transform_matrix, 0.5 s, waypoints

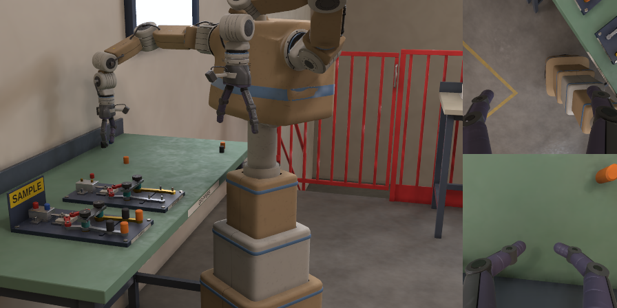R 306 -565 916, 0 1 -100, 72 69 1, 38, tips 0 -28 146, 0 27 146. L 338 313 1154, 0 0 -100, 0 -100 0, 126, tips 0 75 146, 0 -74 147. Base. Camera 1175 1456 1472, -56 -78 -27, -81 58 0
right matrix: -0.694 0.720 0.001 0.306 0.720 0.694 0.010 -0.565 0.006 0.007 -1.000 0.916; gripper: 0.038; thumb: 0.000 -0.028 0.146; index: 0.000 0.027 0.146
left matrix: 1.000 0.000 -0.001 0.338 0.000 -1.000 0.000 0.313 -0.001 0.000 -1.000 1.154; gripper: 0.126; thumb: 0.000 0.075 0.146; index: 0.000 -0.074 0.147
base: 0.000 0.000 0.000

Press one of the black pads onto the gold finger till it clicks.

right matrix: -0.680 0.731 0.048 0.275 0.729 0.682 -0.060 -0.686 -0.077 -0.006 -0.997 0.906
left matrix: 1.000 0.000 -0.002 0.338 0.000 -1.000 0.000 0.313 -0.002 0.000 -1.000 1.154
